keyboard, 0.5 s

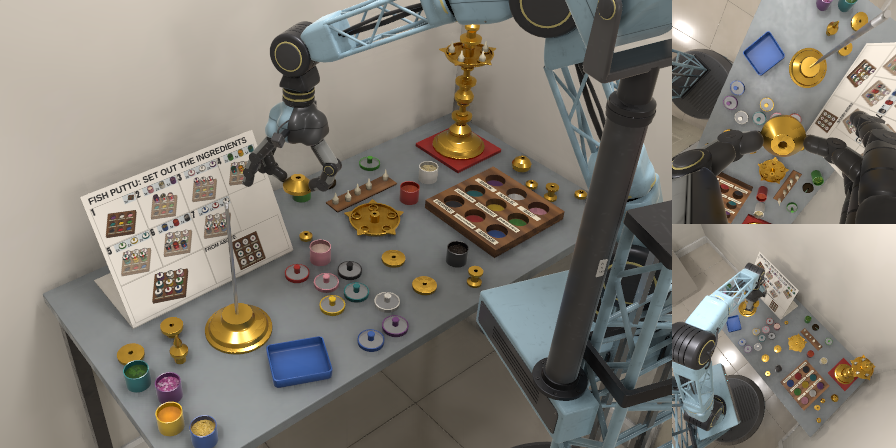R -71 958 1317, -3 100 -9, -91 1 42, 48, tips 0 -38 161, 30 94 176, 0 34 161, -30 94 177. Base. Camera 1284, 0 63 78, 100 0 0

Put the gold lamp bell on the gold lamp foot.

> a74 r39 s50 e20 x15 thumb 0 2 -3 middle 0 -1 1
